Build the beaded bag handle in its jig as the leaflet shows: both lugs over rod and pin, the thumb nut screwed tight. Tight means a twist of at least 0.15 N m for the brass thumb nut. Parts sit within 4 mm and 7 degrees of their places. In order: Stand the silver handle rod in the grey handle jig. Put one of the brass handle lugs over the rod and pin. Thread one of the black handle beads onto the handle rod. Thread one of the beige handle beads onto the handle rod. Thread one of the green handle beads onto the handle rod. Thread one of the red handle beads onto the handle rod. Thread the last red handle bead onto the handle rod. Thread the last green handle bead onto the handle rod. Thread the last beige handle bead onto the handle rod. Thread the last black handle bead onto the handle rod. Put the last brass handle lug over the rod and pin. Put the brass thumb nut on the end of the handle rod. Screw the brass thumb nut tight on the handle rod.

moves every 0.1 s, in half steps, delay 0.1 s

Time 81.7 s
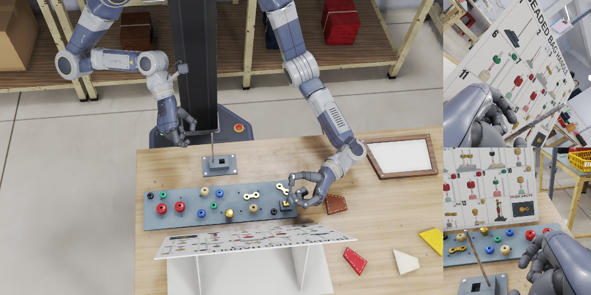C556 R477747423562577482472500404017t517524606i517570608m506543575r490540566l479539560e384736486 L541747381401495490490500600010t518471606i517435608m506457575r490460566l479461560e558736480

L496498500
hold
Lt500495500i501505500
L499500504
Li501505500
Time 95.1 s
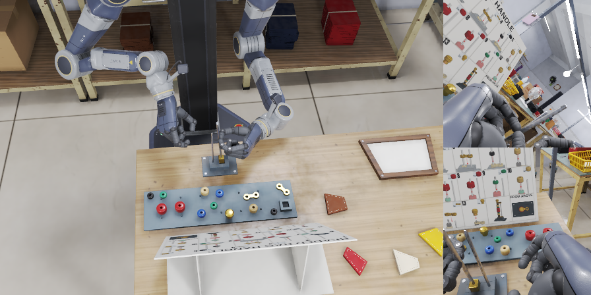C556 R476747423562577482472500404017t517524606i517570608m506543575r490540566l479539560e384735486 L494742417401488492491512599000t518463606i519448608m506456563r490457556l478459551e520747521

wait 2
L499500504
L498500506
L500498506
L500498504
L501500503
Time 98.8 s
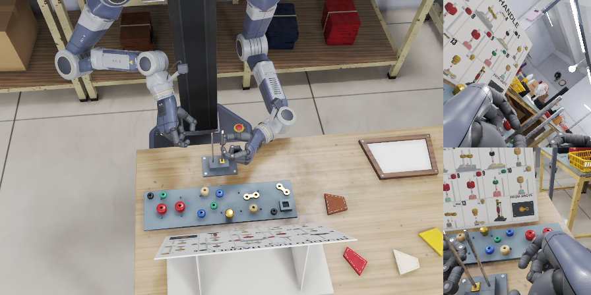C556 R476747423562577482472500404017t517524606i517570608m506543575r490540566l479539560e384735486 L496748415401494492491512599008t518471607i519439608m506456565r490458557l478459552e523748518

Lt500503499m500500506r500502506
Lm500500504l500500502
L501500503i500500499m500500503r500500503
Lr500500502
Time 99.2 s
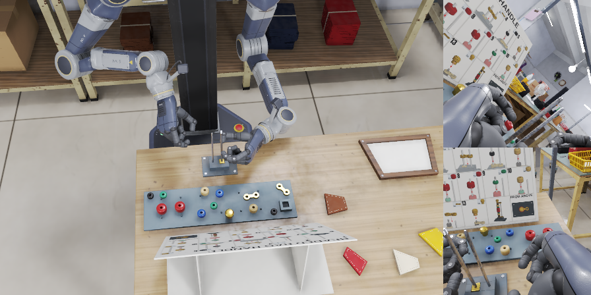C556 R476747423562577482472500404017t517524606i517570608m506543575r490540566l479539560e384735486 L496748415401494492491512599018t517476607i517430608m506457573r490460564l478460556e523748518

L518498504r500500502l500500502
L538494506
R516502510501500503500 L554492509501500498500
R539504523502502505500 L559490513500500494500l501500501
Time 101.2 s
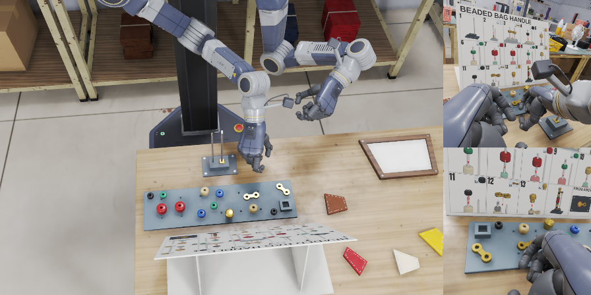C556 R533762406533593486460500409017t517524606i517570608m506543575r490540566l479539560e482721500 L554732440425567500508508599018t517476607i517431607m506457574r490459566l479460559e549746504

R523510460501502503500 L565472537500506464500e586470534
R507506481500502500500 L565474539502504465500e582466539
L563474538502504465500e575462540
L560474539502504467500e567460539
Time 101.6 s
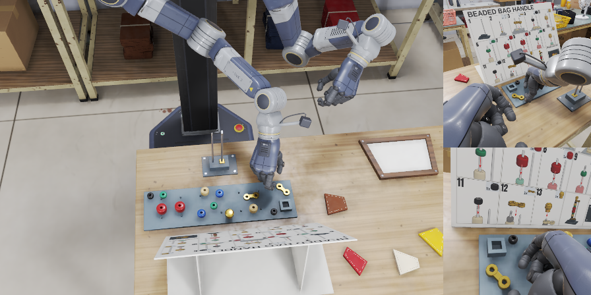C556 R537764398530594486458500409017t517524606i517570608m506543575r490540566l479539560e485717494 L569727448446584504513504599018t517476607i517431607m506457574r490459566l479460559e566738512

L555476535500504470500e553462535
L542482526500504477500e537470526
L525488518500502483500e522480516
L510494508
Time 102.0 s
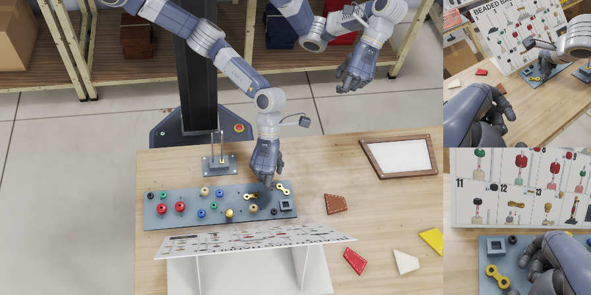C556 R537764398531594486458500409017t517524606i517570608m506543575r490540566l479539560e485717494 L581724455464593505516500599018t517476607i517431607m506457574r490459566l479460559e575732518

hold
L497498501
R499498502
hold
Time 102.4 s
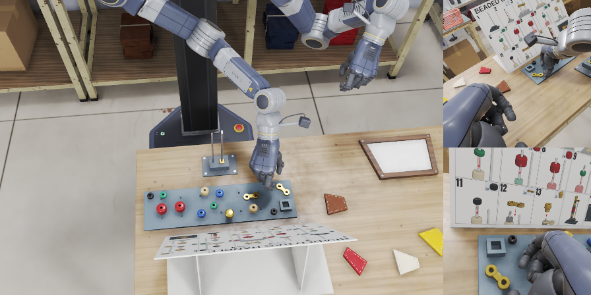C556 R537764398531594486458500409017t517524606i517570608m506543575r490540566l479539560e485717494 L582723455466594505516500599018t517476607i517431607m506457574r490459566l479460559e575732519

hold
R497496501
L495498502
hold
L497498501
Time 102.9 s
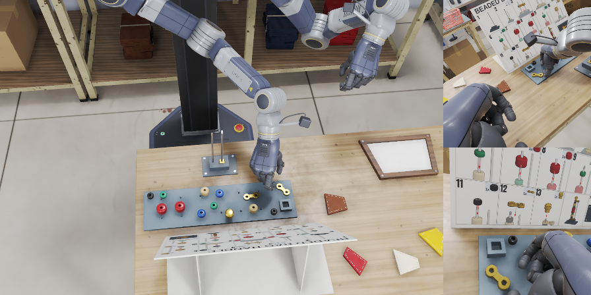C556 R537764398531594486458500409017t517524606i517570608m506543575r490540566l479539560e485717494 L582723455466594505516500599018t517476607i517431607m506457574r490459566l479460559e575732519

hold
R497496503
R483482494499502497500
R465462485
R447440476498502495500
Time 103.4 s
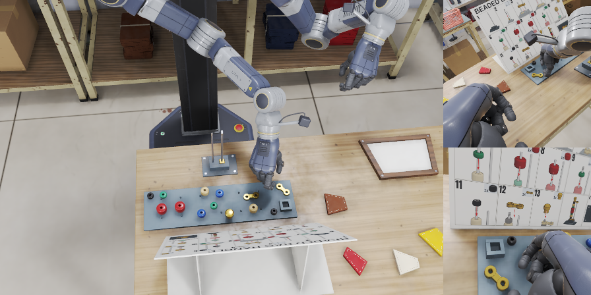C556 R535761397531594485457500410017t517524606i517570608m506543575r490540566l479539560e485717495 L582723455466594505516500599018t517476607i517431607m506457574r490459566l479460559e575732518

R434422470496504494500
R426420471496504494500
R422424475498504495500
R413432487498504495500e502498501
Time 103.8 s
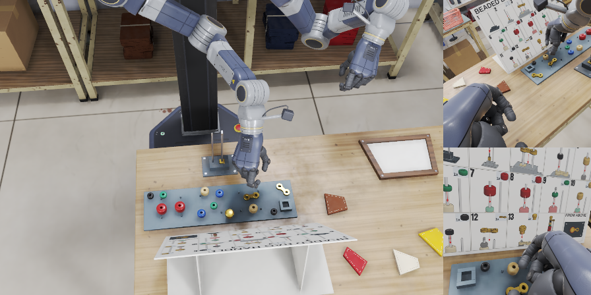C556 R521746390535592482455500411017t517524606i517570608m506543575r490540566l479539560e487715496 L582723455466594505516500599018t517476607i517431607m506457574r490459566l479460559e575732518

R403442498497504497500e496508505
R394458510496504494500e490516516
R390470521495504492500e486520520
R389482530495504492500e481528523
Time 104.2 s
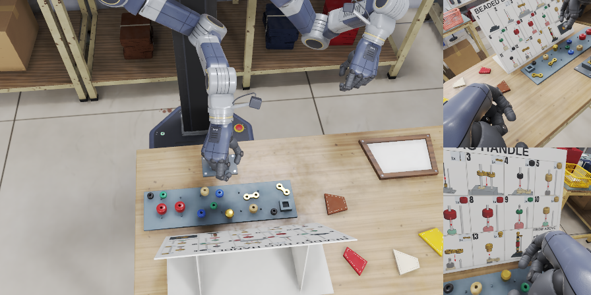C556 R500734390539590479452499412017t517524606i517570608m506543575r490540566l479539560e485718499 L582723455466594505516500599018t517476607i517431607m506457574r490459566l479460559e575732518

R391490537496504494500e477530521
R392494539498506495500e474530518
R394496540498506495500e472530513
R393498542498504495500
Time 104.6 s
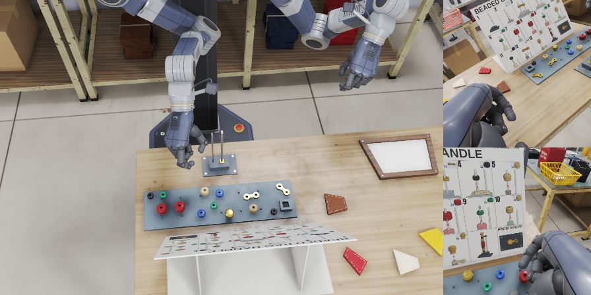C556 R477732398542587474449499414017t517524606i517570608m506543575r490540566l479539560e479725503 L582723455466594505516500599018t517476607i517431607m506457574r490459566l479460559e575732518

R392498544496504494500
R390500543496504494500
R391500541498504495500
R391500541498504493500
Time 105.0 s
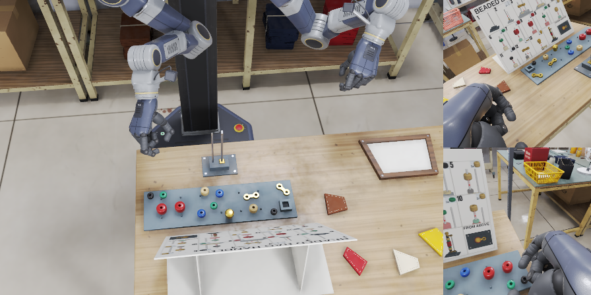C556 R453732406545584470447498415017t517524606i517570608m506543575r490540566l479539560e472731503 L582723455466594505516500599018t517476607i517431607m506457574r490459566l479460559e575732518

R396498540498504493500
R413498534498502495500e464526470
R431498526497502497500e435542485
R439498522497502497500e388562508
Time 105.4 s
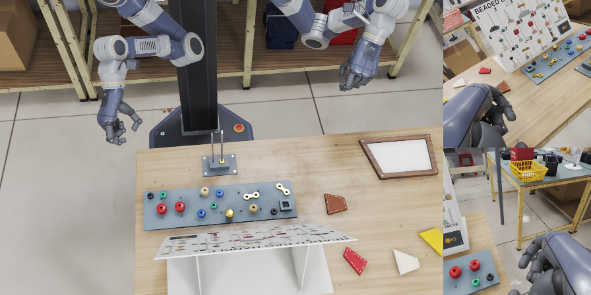C556 R433732414548582468445499417017t517524606i517570608m506543575r490540566l479539560e463738498 L582723455466594505516500599018t517476607i517431607m506457574r490459566l479460559e575732518

R436498523500502496500e365562521
R418498532498504495500e365542525
R401496538498504495500e386526520
R396492540496502494500e409514511
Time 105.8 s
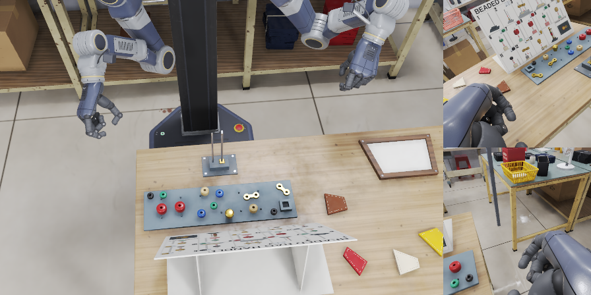C556 R417731419549580465443499418017t517524606i517570608m506543575r490540566l479539560e435748502 L582723455466594505516500599018t517476607i517431607m506457574r490459566l479460559e575732518

R400496540496504492500
R422498531
R446498520497502497500
R472498511
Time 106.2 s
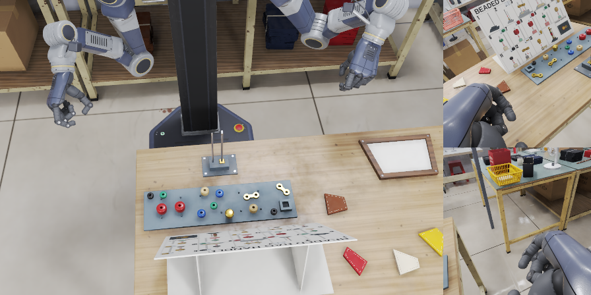C556 R398730426551577462441500419017t517524606i517570608m506543575r490540566l479539560e424748504 L582723455466594505516500599018t517476607i517431607m506457574r490459566l479460559e575732518

hold
hold
hold
R499500502
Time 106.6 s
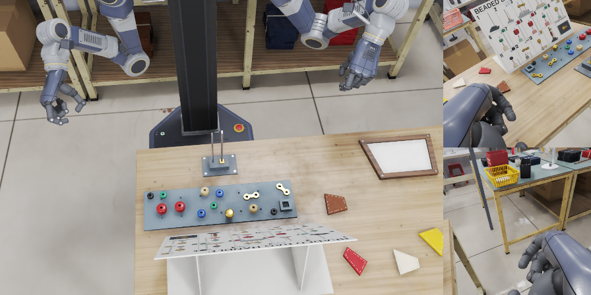C556 R396730427552577462440500420017t517524606i517570608m506543575r490540566l479539560e423748504 L582723455466594505516500599018t517476607i517431607m506457574r490459566l479460559e575732518

hold
R500502500
R501504498503498499500
R504506495505498498500
R505510491505498498500
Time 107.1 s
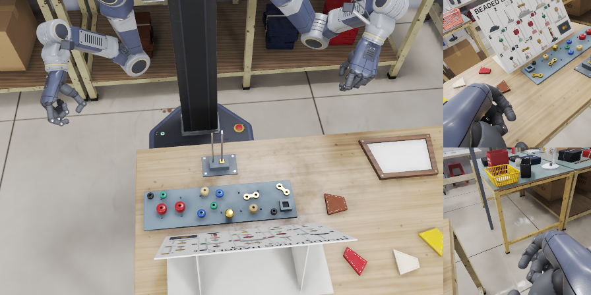C556 R397731426552577463441501419017t517524606i517570608m506543575r490540566l479539560e422748504 L582723455466594505516500599018t517476607i517431607m506457574r490459566l479460559e575732518

R507514486506496496500
R511518483508494496500e481500495
R516520480510494495500e480500491
R520522475512494496500e476498491
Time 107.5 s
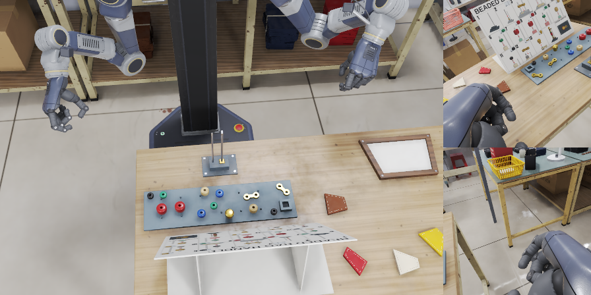C556 R399734423556577469444507417017t517524606i517570608m506543575r490540566l479539560e418749503 L582723455466594505516500599018t517476607i517431607m506457574r490459566l479460559e575732518

R521522472513494499500e472496490
R524524468513494499500e471496485
R528524465513494499500e471496481
R533524461515494499500e470494476
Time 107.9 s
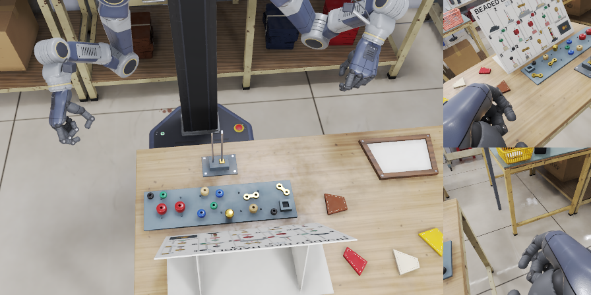C556 R405740417558579480448517416017t517524606i517570608m506543575r490540566l479539560e412748500 L582723455466594505516500599018t517476607i517431607m506457574r490459566l479460559e575732518

R539524459515494501500e471492470
R544524456514494503500e474494465
R551520455511494504500e479492458
R556518452511494506500e483490453
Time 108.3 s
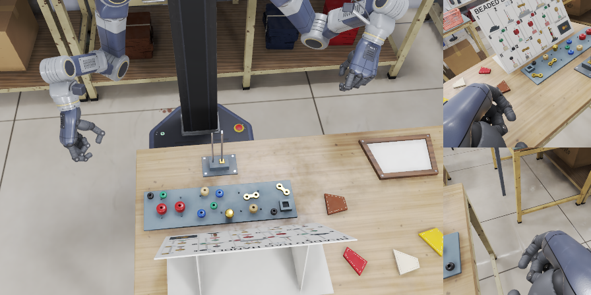C556 R414745407558581492452526416017t517524606i517570608m506543575r490540566l479539560e406746492 L582723455466594505516500599018t517476607i517431607m506457574r490459566l479460559e575732518

R562516453511494506500e489490449
R569512453509494505500e495488445
R574508455506494507500e502488443
R579506459504494508500e510488444
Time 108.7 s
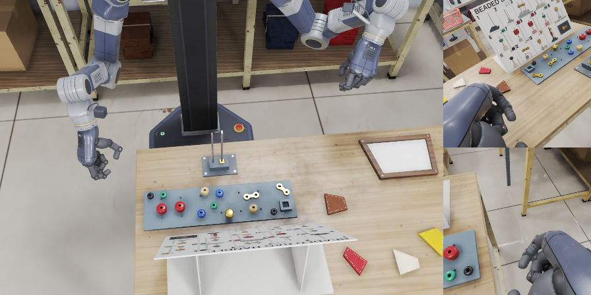C556 R428748397554584501455530416017t517524606i517570608m506543575r490540566l479539560e404743480 L582723455466594505516500599018t517476607i517431607m506457574r490459566l479460559e575732518

R584502463502494507500e516486446
R587500466500496506500e522486446
R589498471500496506500e529486449
R592494476498496506500e534484453
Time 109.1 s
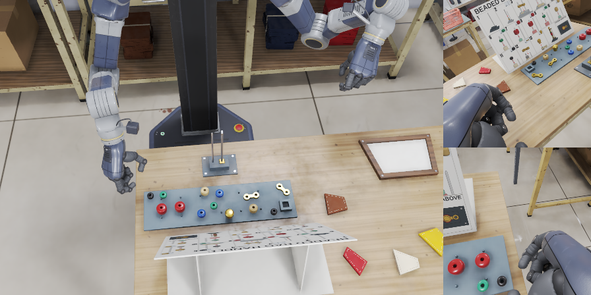C556 R447749389549587505457530415017t517524606i517570608m506543575r490540566l479539560e409740468 L582723455466594505516500599018t517476607i517431607m506457574r490459566l479460559e575732519

R590492482496496505500e535484457
R588492487497496503500e537486463
R584490492497494503500e540486468
R576488496495496502500e538486473
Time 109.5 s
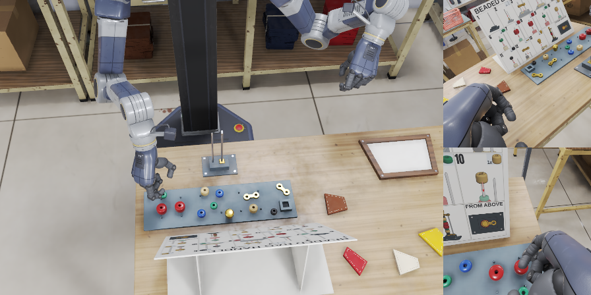C556 R467748385546589506459527413017t517524606i517570608m506543575r490540566l479539560e417737460 L582723455466594505516500599018t517476607i517431607m506457574r490459566l479460559e575732519

R568490500496496500500e534490478
R561492503e531490484
R552490504497498501500e528490487
R540492506496498500500e522494491
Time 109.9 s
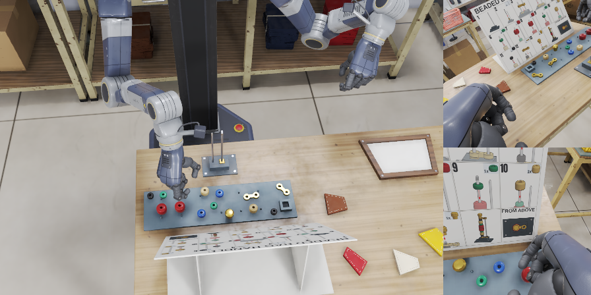C556 R482746385545589505461524411017t517524606i517570608m506543575r490540566l479539560e424734456 L582723455466594505516500599018t517476607i517431607m506457574r490459566l479460559e575732519

R528494506
R516496504
R508498503
hold
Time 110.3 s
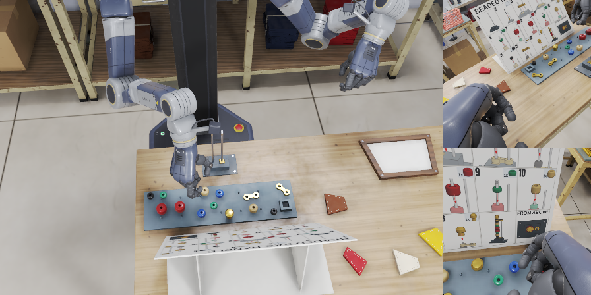C556 R487745385544590504462523410017t517524606i517570608m506543575r490540566l479539560e427734455 L582723455466594505516500599018t517476607i517431607m506457574r490459566l479460559e575732519

R497498501
R497498501
hold
R512500507497500501500
R536500513497500503500
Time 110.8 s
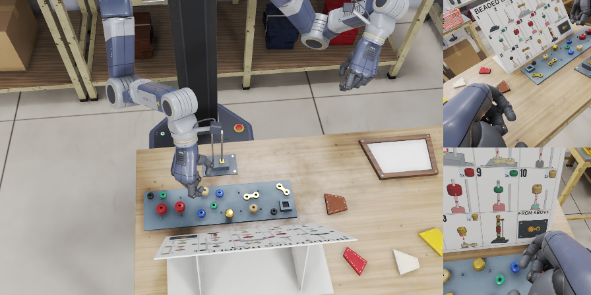C556 R489745385544590503461522410017t517524606i517570608m506543575r490540566l479539560e427734455 L582723455466594505516500599018t517476607i517431607m506457574r490459566l479460559e575732519

R565506520494500504500
R585512525492500505500
R595518526489500507500
R595522526489502507500
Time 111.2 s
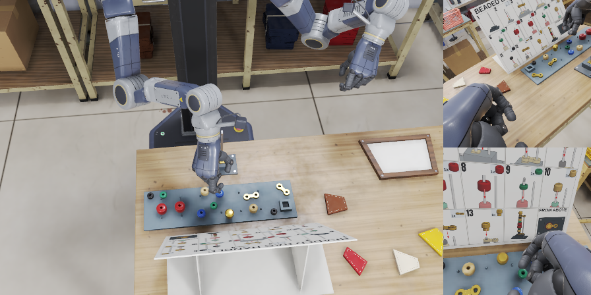C556 R506748390540592498461515409017t517524606i517570608m506543575r490540566l479539560e436732454 L582723455466594505516500599018t517476607i517431607m506457574r490459566l479460559e575732519

R592530527489502507500
R590536527489502507500
R587542524489502507500
R583546522489500507500e561472501
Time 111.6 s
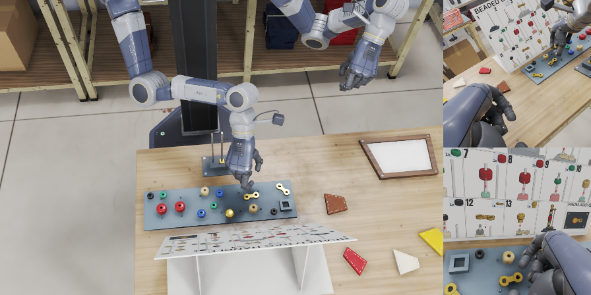C556 R526756395535593490459506409017t517524606i517570608m506543575r490540566l479539560e449728454 L582723455466594505516500599018t517476607i517431607m506457574r490459566l479460559e575732518

R568540519492500505500e552474502
R544530514494500504500
R523518508
R507506505498500499500
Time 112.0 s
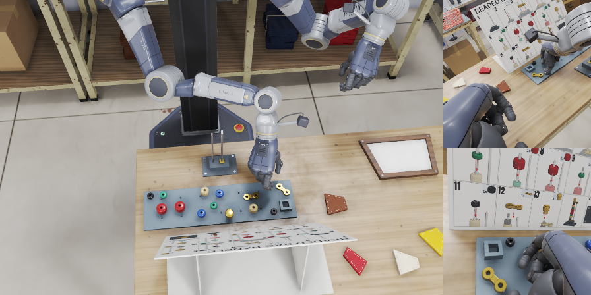C556 R537764398531594486459500409017t517524606i517570608m506543575r490540566l479539560e457724455 L582723455466594505516500599018t517476607i517431607m506457574r490459566l479460559e575732518

hold
hold
hold
hold
R503512497
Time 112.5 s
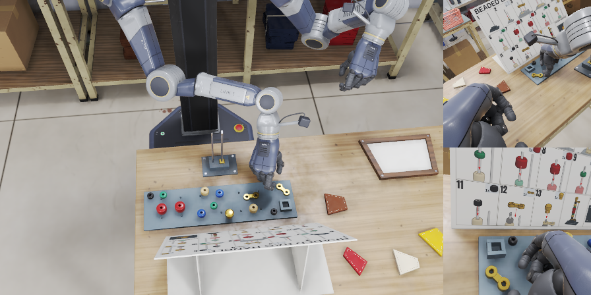C556 R537764398532594486459500409017t517524606i517570608m506543575r490540566l479539560e457724455 L582723455466594505516500599018t517476607i517431607m506457574r490459566l479460559e575732518

R508526495
R508528495500502500500
R506524496
R501520496500500500500
